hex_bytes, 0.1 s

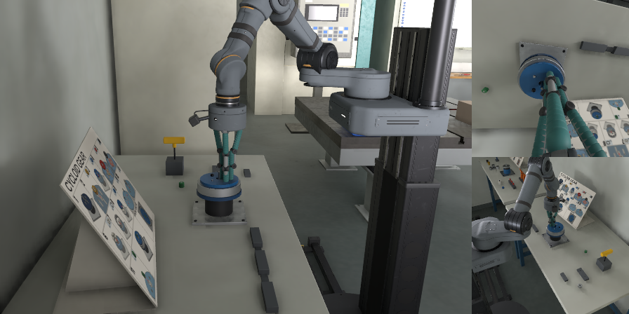R -19 411 1135, 0 100 0, 81 0 -59, 9. Base. Camera 532, 0 30 95, 100 -2 0

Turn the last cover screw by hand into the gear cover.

8008008007FE801812F3E800800800
